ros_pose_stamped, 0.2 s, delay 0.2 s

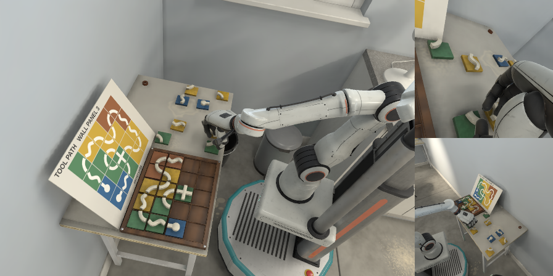R 457 38 36, 5 -4 -100, 80 -59 6, 6, tips 24 47 154, 25 87 156, 9 62 105, -14 57 94, -31 56 85. Base. Camera 312 756 930, 14 -62 -77, -93 -35 11
pose: {position: {x: 0.4567, y: 0.0378, z: 0.0359}, orientation: {x: 0.892, y: 0.450, z: 0.014, w: 0.029}}
gripper: {position: 0.0063}
thumb: {thumb_x: 0.0244, thumb_y: 0.0466, thumb_z: 0.1545}
index: {index_x: 0.0254, index_y: 0.0866, index_z: 0.1564}
middle: {middle_x: 0.0090, middle_y: 0.0617, middle_z: 0.1053}
ring: {ring_x: -0.0142, ring_y: 0.0570, ring_z: 0.0942}
little: {little_x: -0.0307, little_y: 0.0557, little_z: 0.0850}
base: {forward: 0.0000, left: 0.0000, turn_left: 0.000}

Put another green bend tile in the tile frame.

pose: {position: {x: 0.4576, y: 0.0373, z: 0.0213}, orientation: {x: 0.892, y: 0.450, z: 0.014, w: 0.028}}
gripper: {position: 0.0066}
thumb: {thumb_x: 0.0244, thumb_y: 0.0465, thumb_z: 0.1545}
index: {index_x: 0.0253, index_y: 0.0867, index_z: 0.1563}
middle: {middle_x: 0.0089, middle_y: 0.0624, middle_z: 0.1052}
ring: {ring_x: -0.0142, ring_y: 0.0578, ring_z: 0.0937}
little: {little_x: -0.0304, little_y: 0.0557, little_z: 0.0851}
base: {forward: 0.0002, left: 0.0001, turn_left: 0.000}
